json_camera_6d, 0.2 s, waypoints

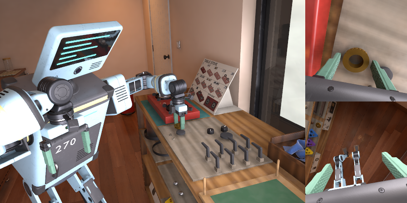R -240 166 696, 8 94 33, -60 31 -74, 110. L 142 122 1272, 8 94 34, 33 29 -90, 67. Base. Camera 1479, -8 -94 -33
{"right": {"position": [-0.240, 0.166, 0.696], "rotation": [0.795, 0.143, -0.590, -0.601, 0.312, -0.736], "gripper": 0.110}, "left": {"position": [0.142, 0.122, 1.272], "rotation": [0.940, -0.180, 0.290, 0.333, 0.293, -0.896], "gripper": 0.067}, "base": [0.000, 0.000, 0.000]}

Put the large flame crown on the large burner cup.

{"right": {"position": [-0.240, 0.165, 0.697], "rotation": [0.795, 0.143, -0.590, -0.601, 0.312, -0.736], "gripper": 0.110}, "left": {"position": [0.142, 0.123, 1.273], "rotation": [0.940, -0.181, 0.290, 0.333, 0.292, -0.897], "gripper": 0.067}, "base": [0.000, 0.000, 0.001]}
